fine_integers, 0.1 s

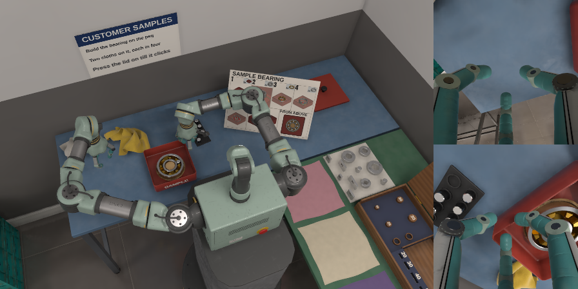R 480 52 92, 1 0 -100, -35 94 0, 29, tips 0 -23 146, 19 11 146, -19 12 146. L 485 437 165, 0 0 -100, 12 -99 0, 45, tips 0 30 147, 27 -15 146, -26 -15 147. Base. Camera -448 269 1560, 50 -19 -84, -35 -94 1
48010,5245,9161,-5587,30860,-51,2920,0,-2259,14640,1943,1137,14620,-1949,1164,14632,48508,43739,16548,-31316,-1870,5,4463,0,3021,14693,2657,-1545,14646,-2621,-1460,14669,0,0,0

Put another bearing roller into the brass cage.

50834,938,8625,-5582,30857,-78,2931,0,-2178,14663,1948,1152,14615,-1900,1095,14645,48478,43782,16540,-31317,-1873,4,4426,0,3024,14698,2640,-1548,14652,-2659,-1469,14678,3,4,2
